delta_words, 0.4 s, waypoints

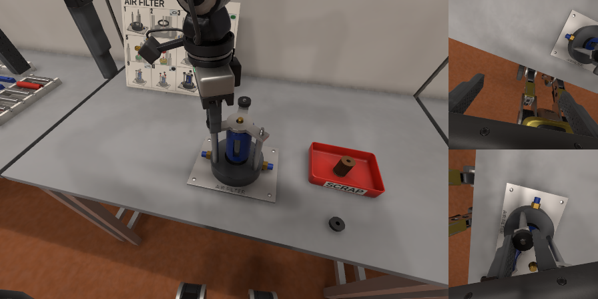R -21 248 282, 0 100 0, -23 0 97, 27. L -204 112 233, 0 100 0, 100 0 -9, 110. Base. Head 5 50. Camera 426, 0 77 64, 100 0 0

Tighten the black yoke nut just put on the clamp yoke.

R right 0 tipaway 0 open 15 L right 0 B500500500 E500499
